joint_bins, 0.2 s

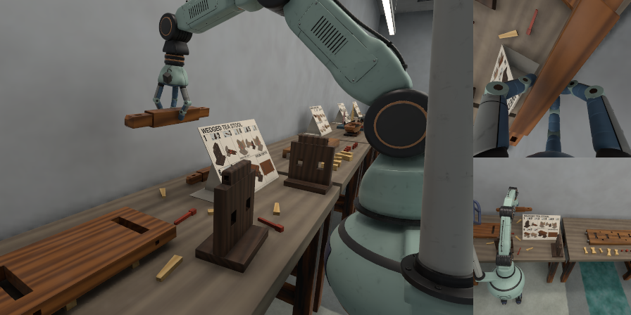R joints 4 32 66 1 69 -8, 614 -43 315, 11 -1 -99, 99 7 11, 29, tips 0 -36 147, 11 12 142, -11 12 141. Torso joints 286. Base. Camera -21 584 399, 51 -83 -25, -85 -53 4

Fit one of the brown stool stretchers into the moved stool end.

141 118 145 129 129 117 25 128 128 128 128 127 128 127 127 128 128 128 128 128
